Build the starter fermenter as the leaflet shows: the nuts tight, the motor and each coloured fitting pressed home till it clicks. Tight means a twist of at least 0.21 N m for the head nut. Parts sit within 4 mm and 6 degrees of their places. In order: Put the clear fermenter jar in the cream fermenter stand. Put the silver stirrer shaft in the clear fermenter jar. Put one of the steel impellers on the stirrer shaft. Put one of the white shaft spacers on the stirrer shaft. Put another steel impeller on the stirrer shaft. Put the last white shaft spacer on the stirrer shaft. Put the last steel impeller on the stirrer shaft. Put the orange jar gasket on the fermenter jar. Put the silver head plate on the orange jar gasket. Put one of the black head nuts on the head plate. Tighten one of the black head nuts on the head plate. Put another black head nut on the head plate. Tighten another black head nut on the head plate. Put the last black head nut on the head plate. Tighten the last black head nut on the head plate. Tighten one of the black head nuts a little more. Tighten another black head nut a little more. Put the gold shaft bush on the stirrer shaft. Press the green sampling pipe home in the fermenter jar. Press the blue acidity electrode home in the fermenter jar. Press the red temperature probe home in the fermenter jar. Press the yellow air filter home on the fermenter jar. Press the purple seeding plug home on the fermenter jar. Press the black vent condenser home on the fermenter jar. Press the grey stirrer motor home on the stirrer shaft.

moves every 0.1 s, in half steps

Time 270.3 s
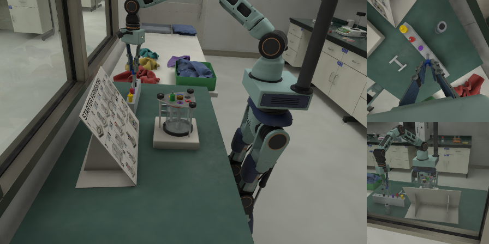C530 R448608570500600500408500539018e532512568

R517434483500502500500
R534432463500504500500
R551444443500506500500
R562458431498506499500e549444479
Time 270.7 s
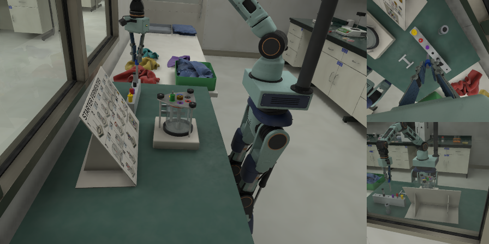C530 R454595562499600500409499541018e540501565

R566466424500506497500e552446476
R568470425500506497500
R566472424500504497500
R566472424500504497500
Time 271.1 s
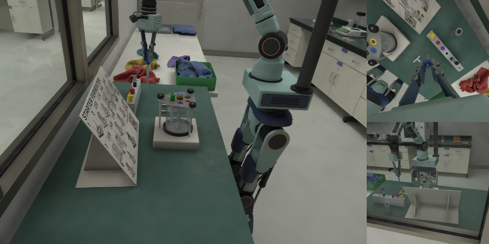C530 R469588546499600500411499545018e552489558

R565470423498506499500
R566470422498506499500
R567472423500506497500
R567472427500506497500
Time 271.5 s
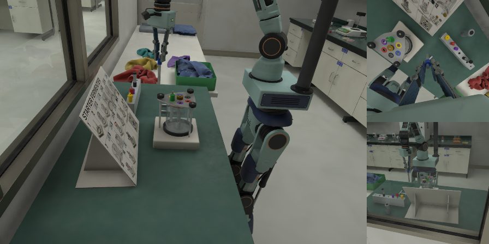C530 R483581529499600500413499549018e564481550

R568470428498506499500
R570470429498506499500
R567480427
R560492430501504498500
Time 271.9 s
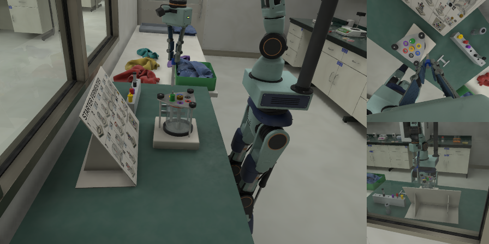C530 R498576513499600500415500553018e576476542

R540510450501504498500
R524522470
R508518489
hold
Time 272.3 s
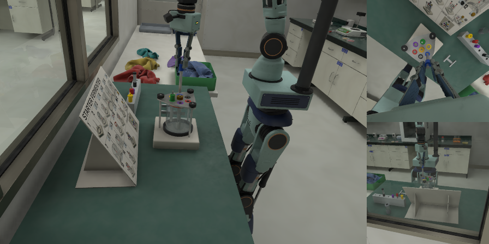C530 R504579506500600500416500554018e578475540

hold
R500498500
R500500500
R500510500
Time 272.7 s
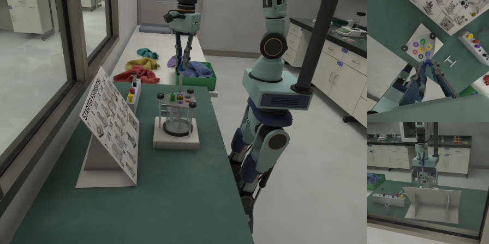C530 R504579506500600500416500554018e578475540

R500520500
R500522500
R502524501
R502534501
